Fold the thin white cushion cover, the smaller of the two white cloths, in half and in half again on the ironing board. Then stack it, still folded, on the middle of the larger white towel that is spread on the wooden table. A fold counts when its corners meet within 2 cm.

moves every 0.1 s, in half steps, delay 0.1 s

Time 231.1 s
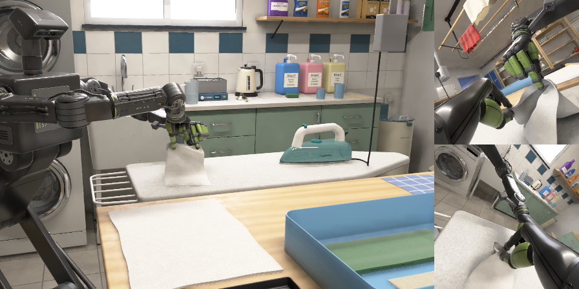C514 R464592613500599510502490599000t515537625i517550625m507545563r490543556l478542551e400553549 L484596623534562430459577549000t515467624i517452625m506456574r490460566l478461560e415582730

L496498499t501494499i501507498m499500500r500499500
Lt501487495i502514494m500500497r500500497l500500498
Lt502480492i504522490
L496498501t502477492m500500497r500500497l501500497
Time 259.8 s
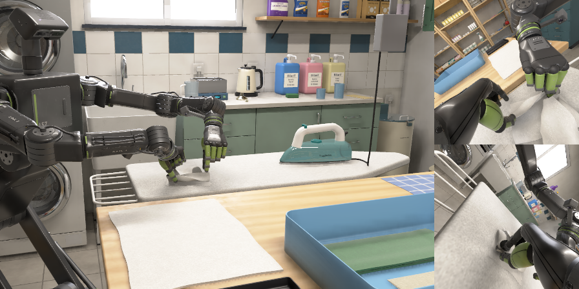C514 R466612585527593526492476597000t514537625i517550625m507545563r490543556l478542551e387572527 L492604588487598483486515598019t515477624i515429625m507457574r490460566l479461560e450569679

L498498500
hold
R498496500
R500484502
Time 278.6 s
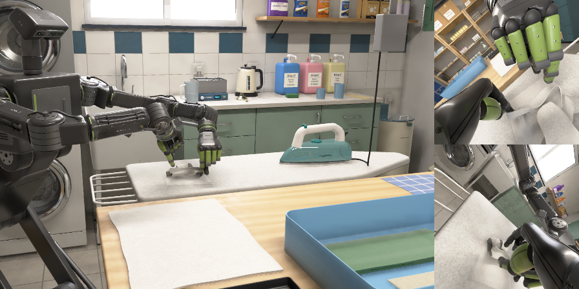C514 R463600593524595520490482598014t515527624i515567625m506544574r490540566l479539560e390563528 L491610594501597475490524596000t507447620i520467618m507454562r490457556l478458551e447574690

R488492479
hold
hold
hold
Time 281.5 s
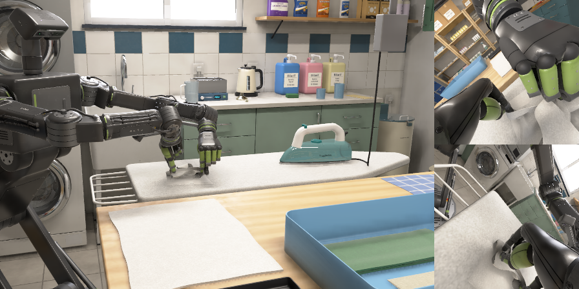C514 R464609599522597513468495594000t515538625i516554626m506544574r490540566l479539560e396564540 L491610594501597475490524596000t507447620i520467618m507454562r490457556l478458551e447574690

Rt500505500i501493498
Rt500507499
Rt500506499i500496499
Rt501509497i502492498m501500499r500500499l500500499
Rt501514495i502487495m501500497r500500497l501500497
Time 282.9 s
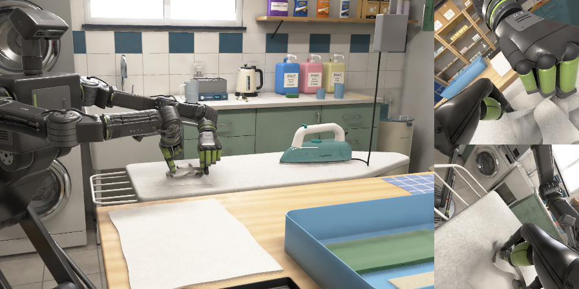C514 R464609599522597513468495594000t516539625i518552626m507544566r490540559l479539553e396564540 L491610594501597475490524596000t507447620i520467618m507454562r490457556l478458551e447574690

R496476479506508499500r499501499l500501499 L498488487
R495478471506510501500m500501498r499501499l500501499e490490476 L497488485
R495488464506510503500 L497490481
R495500464508508502500r500501499l500501499 L499496482
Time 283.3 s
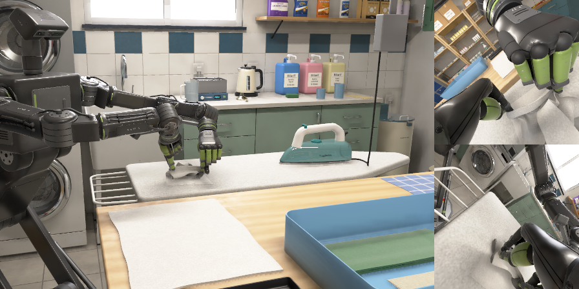C514 R463605595522596514472492596000t516539625i518552626m507544563r490541557l479540552e395563536 L491608591501597476490524596000t507447620i520467618m507454562r490457556l478458551e448573688

R496512467508508502500r500501499l500501499 L501502482
R497516471506510501500 L501504484
R496514477504508501500r500502499 L498504487
R495512485504506501500 L497504493
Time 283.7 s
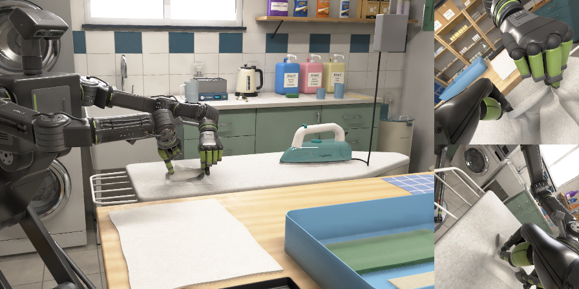C514 R463607588522596518479487597000t516539625i518552626m507545563r490542556l478542551e391565531 L492609588501597476490524596000t507447620i520467618m507454562r490457556l478458551e449573684

R495508493 L497502495
R496502497
hold
hold
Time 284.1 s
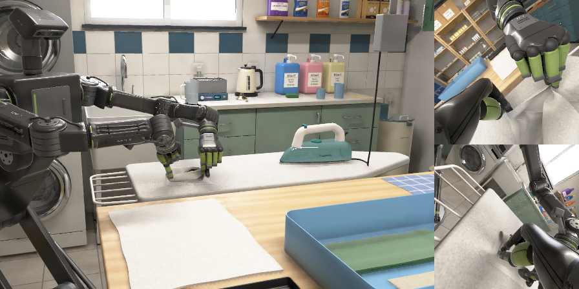C514 R463609586522596519482485597000t516539625i518552626m507545563r490543556l478542551e390567529 L492610587501597476490524596000t507447620i520467618m507454562r490457556l478458551e449574683

hold
R496482509 L496482509
R494466519 L496464522
R492450533498500500500 L495448536e501472529
R490444543 L493442548502498500500
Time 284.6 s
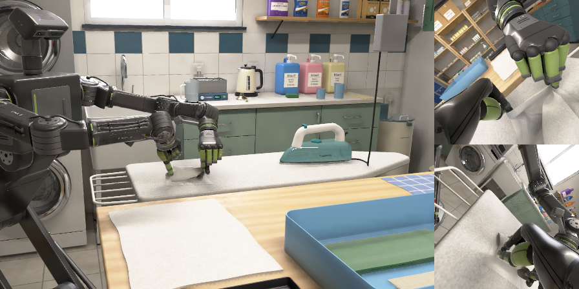C514 R463606588522596519482485597000t515539625i518552626m507545563r490543556l478542551e391566530 L492606589501597475490525596000t507447620i520467618m507454562r490457556l478458551e448572686

R489446555498500500500e513466517 L493442560504498501500
R488454561e514470521 L491452568
R487466567498500500500e517478528 L490466573502500500500
R487480569e517484530 L487478577502498500500
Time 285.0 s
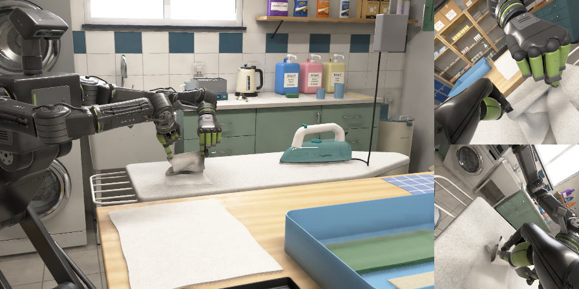C514 R461596599522596517482487597000t515539625i518552626m507545563r490543556l478542551e393559533 L490595601501597477489523597000t507447620i520467618m507454562r490457556l478458551e447566696

R487496567498500500500 L488494575504498503500
R488510561498500500500 L487508569
R489522555498500500500 L489520559502500500500
R491532549 L491530549
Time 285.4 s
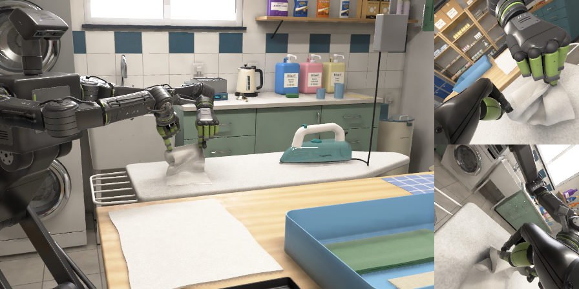C514 R460594614522596515482489598000t515539625i518552626m507545563r490543556l478542551e396557539 L488594617501598478487522597000t507447620i520467618m507454562r490457556l478458551e441565708

R491532539498500500500 L493530537502500500500
R493526527 L495524526
R493514513 L495512513502500500500
hold
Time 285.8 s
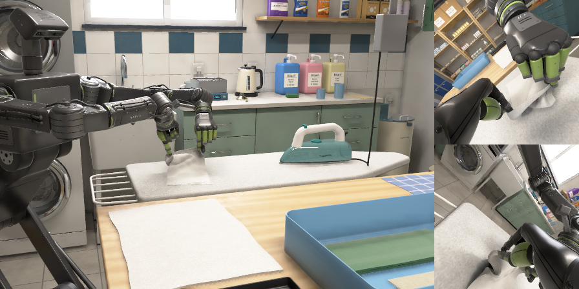C514 R458601623522597514482490598000t515539625i518552626m507545563r490543556l478542551e398560544 L487600626501598479487521597000t507447620i520467618m507454562r490457556l478458551e437566715

R496498499
hold
R496498501
R494502511 L497500507
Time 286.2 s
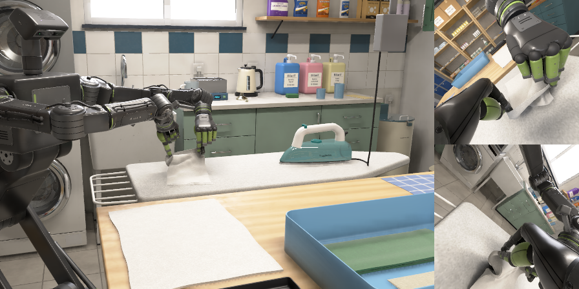C514 R458602623522596514482490598000t515539625i518552626m507545563r490543556l478542551e398560544 L487601626501598480487520597000t507447620i520467618m507454562r490457556l478458551e436566715

R494506523 L495504515
R492510529 L494508519
R493512527 L494512519
R494518523 L495518515
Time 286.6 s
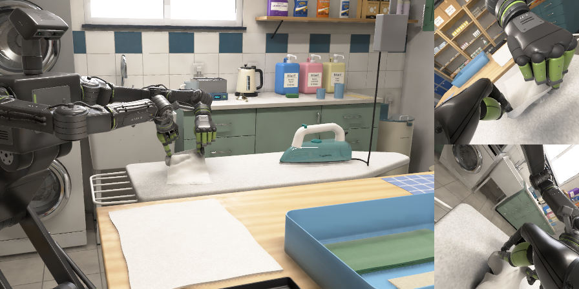C514 R457604628522597514482490598000t515539625i518552626m507545563r490543556l478542551e399561547 L486603629501598480487520597000t507447620i520467618m507454562r490457556l478458551e435566717

R494522521e503508517 L495520513
R495522515e502506513 L496518511
R496516511 L497514507
R495510505 L495508503
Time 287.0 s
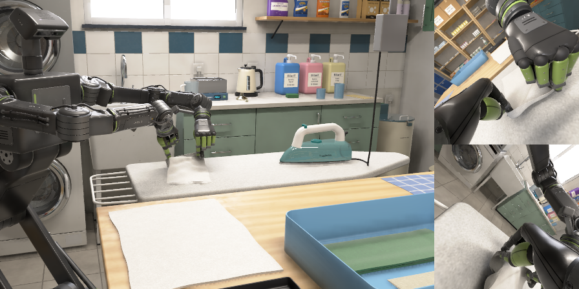C514 R457609632522597514482490598000t515539625i518552626m507545563r490543556l478542551e400563550 L486607632501598480487520597000t507447620i520467618m507454562r490457556l478458551e433567719

hold
hold
hold
R498494489 L498492489
R498490477 L498490479
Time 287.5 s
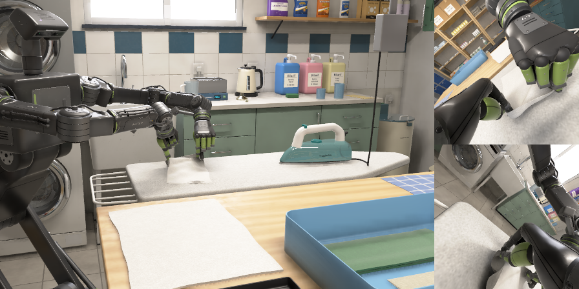C514 R457609633522596514482490598000t515539625i518552626m507545563r490543556l478542551e400564550 L486608633501598480487520597000t507447620i520467618m507454562r490457556l478458551e433567720

R499488463502500498500 L500488469
R498488455 L499486461498500500500
R500492449502500500500 L501486453
R502492445 L504490450498500500500e522502468
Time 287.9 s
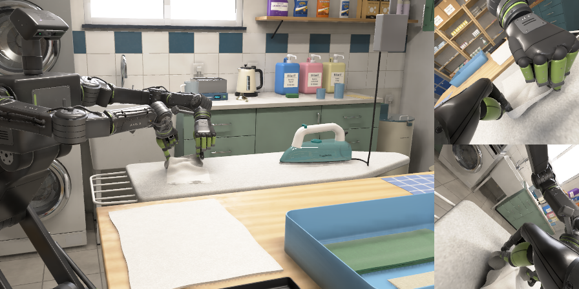C514 R457608626523596515482489598000t515539625i518552626m507545563r490543556l478542551e398564545 L486606627501598479487521597000t507447620i520467618m507454562r490457556l478458551e435568716

R505496444502500500500 L504494448498500500500
R505498442 L504494446
R505500442e490502478 L505496444498500500500
R505500442502500500500e490498478 L505500444
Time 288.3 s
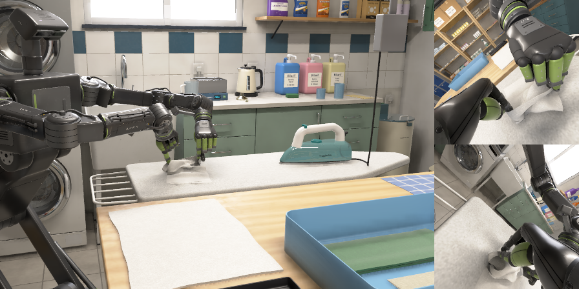C514 R459607614523596516482488598000t515539625i518552626m507545563r490543556l478542551e395565538 L487605615501598478487522597000t507447620i520467618m507454562r490457556l478458551e440569708

R504502446 L506504446498500498500
R504504448 L506504448496502497500
R505504452502500500500 L505504452
R504506456 L506508456498500500500
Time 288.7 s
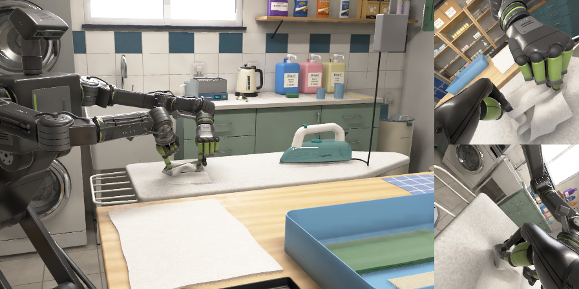C514 R460608602523596517482487597000t515539625i518552626m507545563r490543556l478542551e393566533 L489606604501597477488523596000t507447620i520467618m507454562r490457556l478458551e445571699

R502508460 L506508460
R503508462 L503508464
R502508470 L501506472
R500506478502500502500 L502506480498500500500
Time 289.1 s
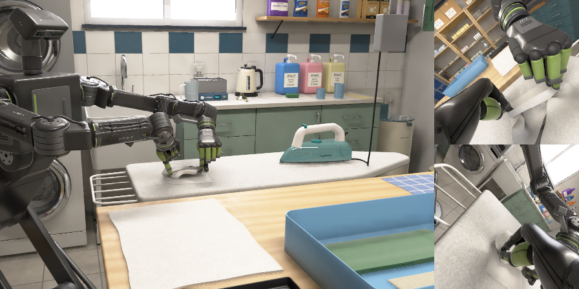C514 R462610593522596518482486597000t515539625i518552626m507545563r490543556l478542551e391567531 L491608595501597476488524596000t507447620i520467618m507454562r490457556l478458551e447573691

R498502487 L500502488
R497500495500500500500
R496498499
hold
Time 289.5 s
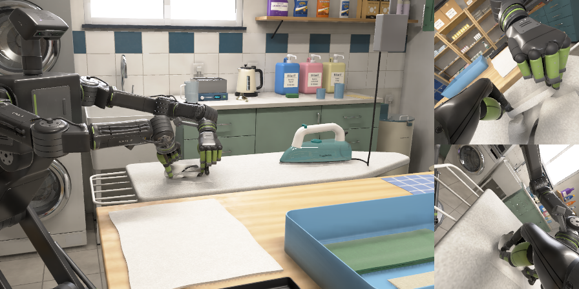C514 R462611590521596519482485597000t515539625i518552626m507545563r490543556l478542551e391568530 L491609592501597475488525596000t507447620i520467618m507454562r490457556l478458551e447573689

hold
hold
hold
R496482501 L498480502
R495464505498502498500 L497462504502502502500
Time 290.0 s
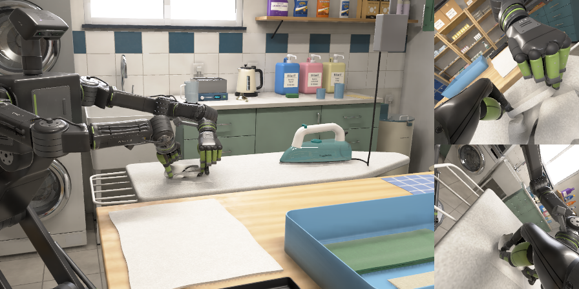C514 R462610590522596519482485597000t515539625i518552626m507545563r490543556l478542551e391568530 L491609592501597475488525596000t507447620i520467618m507454562r490457556l478458551e447573689

R496450501e501470494 L498448502503502507500
R495446495498502498500e498470491 L497444495503502507500
R496454487500504498500e496474489 L499452484501504506500
R497464481500504498500 L501468474503504507500
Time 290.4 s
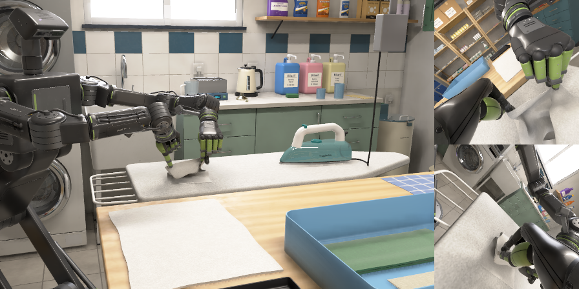C514 R462600590524596517484486598000t515539625i518552626m507545563r490543556l478542551e390563529 L491599592497597476488523597000t507447620i520467618m507454562r490457556l478458551e449569688

R498484477498502498500 L502496468503502507500
R498500479499502496500 L500522467503502507500
R499512485 L499540475503502507500e502512466
R500516492498502498500 L499544485501502506500e501514474
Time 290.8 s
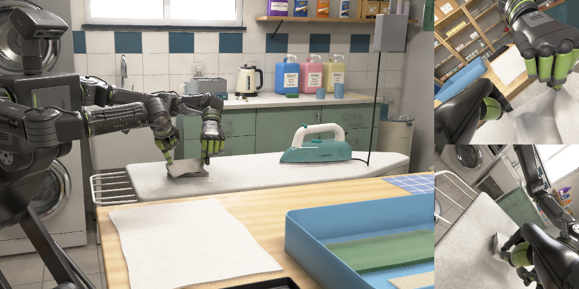C514 R463598586526595516485487598000t515539625i518552626m507545563r490543556l478542551e389561526 L491600585491597478489521597000t507447620i520467618m507454562r490457556l478458551e450568680

R500512498498504498500 L499536496501502504500
R500506500 L496526499501502504500
L496512501
hold
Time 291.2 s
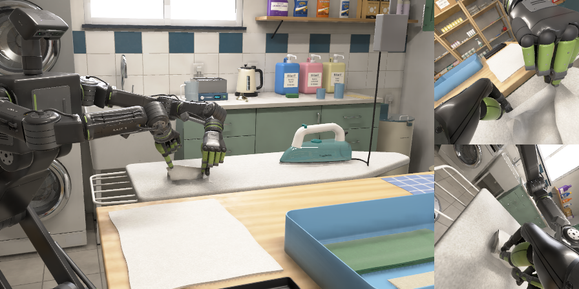C514 R463601585527595515487488598000t515539625i518552626m507545563r490543556l478542551e388562525 L492608584487597479490520597000t507447620i520467618m507454562r490457556l478458551e450571676

R498498500500500498500
L498498500
hold
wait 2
R495482505 L497478506500500498500
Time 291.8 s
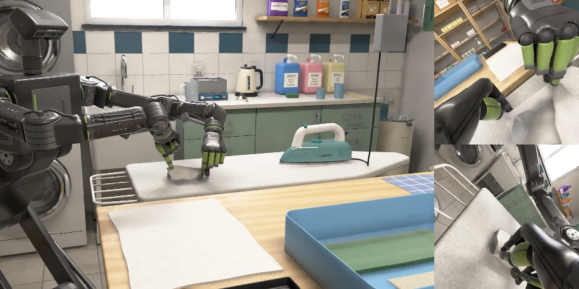C514 R464601585528595515487488598000t515539625i518552626m507545563r490543556l478542551e388562525 L492608584487597479490520597000t507447620i520467618m507454562r490457556l478458551e450571676

R494468509 L498456512501500496500
R493456515 L497438518499498494500
R492452519 L496434522499498494500
R491450525 L495434527501498494500
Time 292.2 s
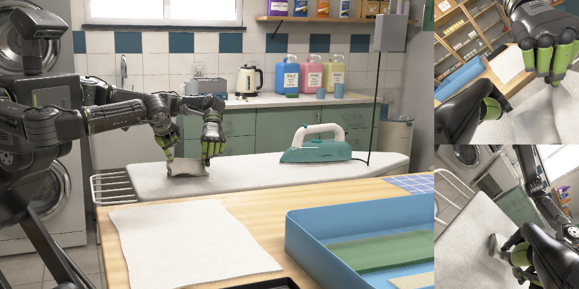C514 R463595588528595515487488598000t515539625i518552626m507545563r490543556l478542551e389560525 L492599587490597479489520597000t507447620i520467618m507454562r490457556l478458551e451568679

R491450527 L494438531501498494500
R492450531e510468514 L493442537501496494500e498468534
R491452537 L492446541501498494500
R491462535 L492456539501498496500
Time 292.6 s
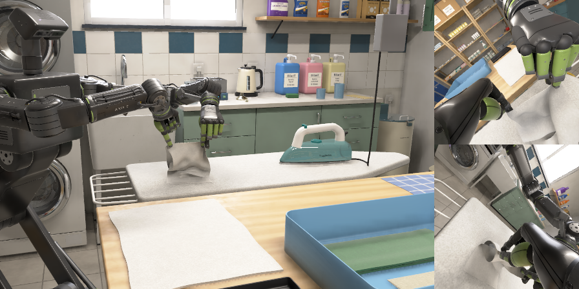C514 R462584594528595515487488598000t515539625i518552626m507545563r490543556l478542551e390554527 L491586595495598479488520597000t507447620i520467618m507454562r490457556l478458551e450562687

R490472529 L492468531501498496500
R493484515 L495482515
hold
L498498500
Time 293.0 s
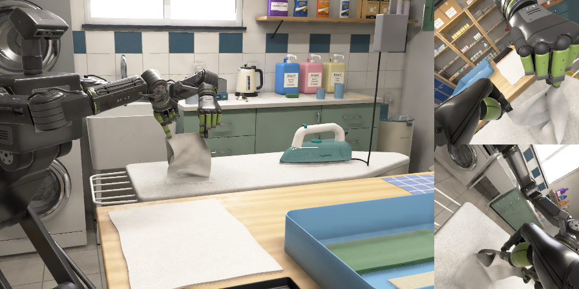C514 R461580600528595515487488598000t515539625i518552626m507545563r490543556l478542551e392550530 L490581601498598479488520597000t507447620i520467618m507454562r490457556l478458551e449559693

hold
hold
hold
R495498513 L495498513
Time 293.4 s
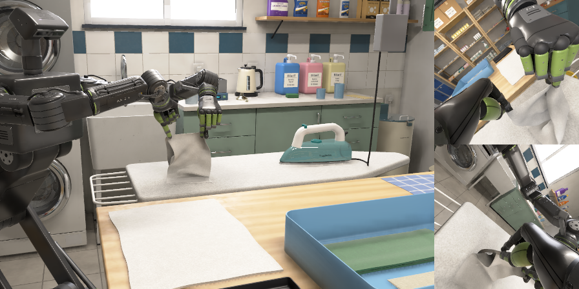C514 R461580599528595515487488598000t515539625i518552626m507545563r490543556l478542551e392550530 L490581601498598480488520597000t507447620i520467618m507454562r490457556l478458551e449559693

R495500527 L495500526
R492502541 L494502540
R492502551 L493502548
R491504555 L492502553
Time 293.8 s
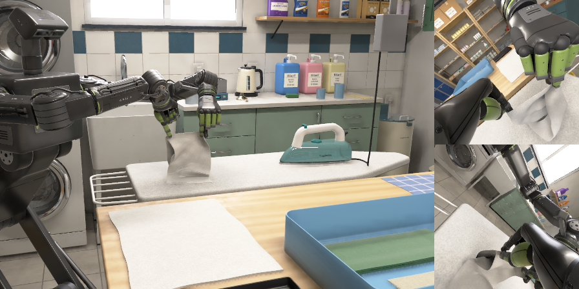C514 R460580606528595515487488598000t515539625i518552626m507545563r490543556l478542551e393550532 L489582607498598480488520597000t507447620i520467618m507454562r490457556l478458551e447560697

R489506559e515494529 L490506553
R489512547 L491514545
R492520533 L492522531
R497532507 L497528507
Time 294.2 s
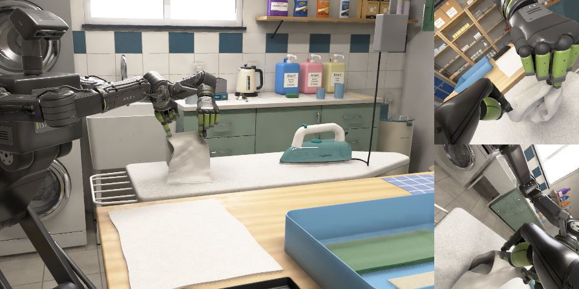C514 R459583617528595515487488598000t515539625i518552626m507545563r490543556l478542551e396550537 L488584618498598479488520597000t507447620i520467618m507454562r490457556l478458551e443561706

R499538484 L499534485
R501532464 L502530470
R500524457 L501524462e513504474
R501516453 L500516457
